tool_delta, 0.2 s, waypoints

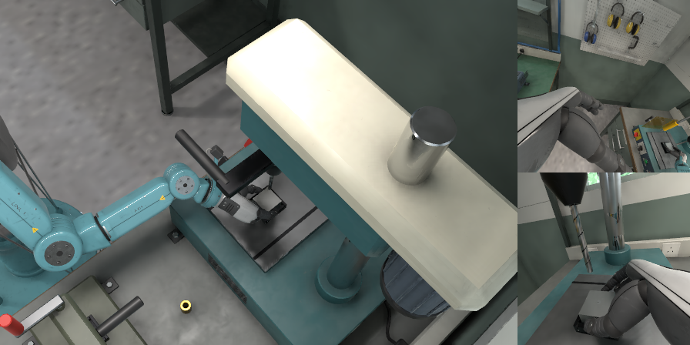R 97 1223 566, 62 64 45, 59 -1 -81, 33, tips 15 13 124, 15 77 125, 6 45 63. L -360 784 1015, 49 55 -68, -61 -34 -72, 96, tips 15 12 123, 21 -106 124, 4 -106 125. Camera 1379, 6 88 46, 100 -6 0

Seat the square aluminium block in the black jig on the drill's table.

R500500500500500500511t500493500i500511500m500499507 L500500500
